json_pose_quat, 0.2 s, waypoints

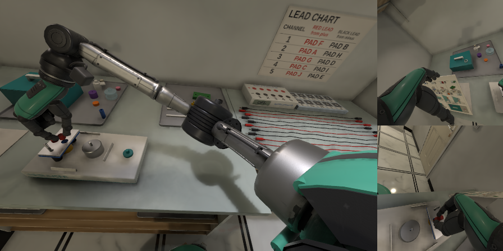R 529 92 921, 0 1 -100, -25 97 1, 3, tips 15 34 124, 16 57 125, 7 45 63, -10 42 56, -22 41 51. L 590 287 1179, -1 0 -100, -100 -1 1, 96, tips 15 12 123, 21 -106 124, 4 -106 125, -13 -107 122, -28 -104 102. Base. Head -31 33. Camera 170 -45 1220, 59 -43 -69, -50 -86 11
{"right": {"position": [0.529, 0.092, 0.921], "rotation": [0.001, -0.125, 0.992, 0.004], "gripper": 0.003, "thumb": [0.015, 0.034, 0.124], "index": [0.016, 0.057, 0.125], "middle": [0.007, 0.045, 0.063], "ring": [-0.010, 0.042, 0.056], "little": [-0.022, 0.041, 0.051]}, "left": {"position": [0.590, 0.287, 1.179], "rotation": [0.000, 0.709, -0.705, -0.004], "gripper": 0.096, "thumb": [0.015, 0.012, 0.123], "index": [0.021, -0.106, 0.124], "middle": [0.004, -0.106, 0.125], "ring": [-0.013, -0.107, 0.122], "little": [-0.028, -0.104, 0.102]}, "base": [0.000, 0.000, 0.000], "head": [-0.533, 0.579]}

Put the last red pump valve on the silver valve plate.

{"right": {"position": [0.531, 0.094, 0.920], "rotation": [-0.002, -0.125, 0.992, 0.001], "gripper": 0.000, "thumb": [0.016, 0.041, 0.122], "index": [0.017, 0.049, 0.122], "ring": [-0.010, 0.042, 0.057], "little": [-0.021, 0.041, 0.051]}}
